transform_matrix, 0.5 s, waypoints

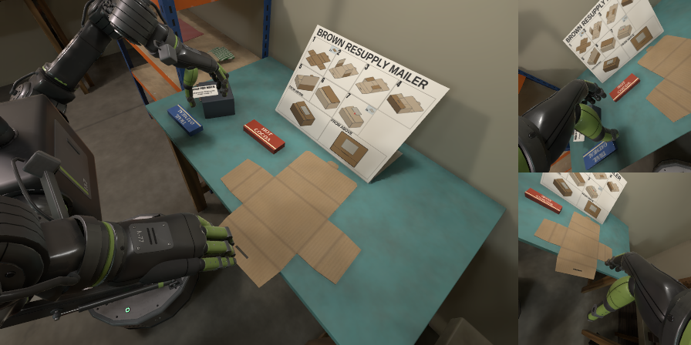R 294 -394 224, 0 0 -100, 100 0 0, 96, tips 15 -12 123, 21 106 124, 4 106 125, -13 107 122, -28 104 102. L 459 -12 202, 2 -3 -100, -99 -11 -2, 73, tips 15 -3 124, 21 -90 125, 4 -92 125, -12 -91 122, -27 -92 108. Base. Camera 333 -541 591, 28 52 -80, 90 -44 3
right matrix: -0.001 1.000 0.001 0.294 1.000 0.001 0.002 -0.394 0.002 0.001 -1.000 0.224; gripper: 0.096; thumb: 0.015 -0.012 0.123; index: 0.021 0.106 0.124; middle: 0.004 0.106 0.125; ring: -0.013 0.107 0.122; little: -0.028 0.104 0.102
left matrix: 0.114 -0.993 0.025 0.459 -0.993 -0.114 -0.025 -0.012 0.028 -0.022 -0.999 0.202; gripper: 0.073; thumb: 0.015 -0.003 0.124; index: 0.021 -0.090 0.125; middle: 0.004 -0.092 0.125; ring: -0.012 -0.091 0.122; little: -0.027 -0.092 0.108
base: 0.000 0.000 0.000

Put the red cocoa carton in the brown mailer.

right matrix: -0.001 1.000 0.000 0.293 1.000 0.001 0.001 -0.394 0.001 0.000 -1.000 0.224
left matrix: 0.216 -0.975 0.041 0.394 -0.975 -0.218 -0.039 0.165 0.047 -0.032 -0.998 0.130; gripper: 0.071; middle: 0.004 -0.090 0.125; ring: -0.013 -0.091 0.122; little: -0.027 -0.093 0.108
